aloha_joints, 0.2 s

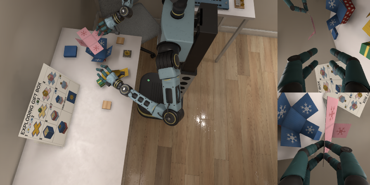R joints 112 36 -135 129 10 -51 98, 502 -57 1014, 76 36 -53, 37 44 82, 0, tips 19 -4 131, 19 6 130, -19 4 131, -19 -6 130. L joints -34 52 -3 126 -33 4 61, 447 199 977, 82 -55 -15, -1 24 -97, 30, tips 18 23 131, 19 -23 132, -19 -23 131, -19 23 131. Torso joints 753. Base. Camera 165 760 2118, 3 -37 -93, -99 -13 2
[-0.590, 0.902, -0.049, 2.204, -0.580, 0.073, 1.059, 0.27, 0.018, 0.023, 0.131, 0.019, -0.023, 0.132, -0.019, -0.023, 0.131, -0.019, 0.023, 0.131, 1.961, 0.630, -2.364, 2.254, 0.166, -0.887, 1.717, 0.00, 0.019, -0.004, 0.131, 0.019, 0.006, 0.130, -0.019, 0.004, 0.131, -0.019, -0.006, 0.130, 0.753, 0.000, 0.000, 0.000]

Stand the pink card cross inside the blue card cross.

[-0.541, 0.642, -0.219, 2.241, -0.619, -0.041, 0.922, 0.27, 0.018, 0.023, 0.131, 0.019, -0.024, 0.132, -0.019, -0.024, 0.131, -0.019, 0.023, 0.131, 1.960, 0.630, -2.364, 2.253, 0.165, -0.887, 1.718, 0.00, 0.019, 0.010, 0.124, 0.018, -0.013, 0.119, -0.020, -0.019, 0.117, -0.020, 0.013, 0.119, 0.753, 0.000, 0.000, 0.000]
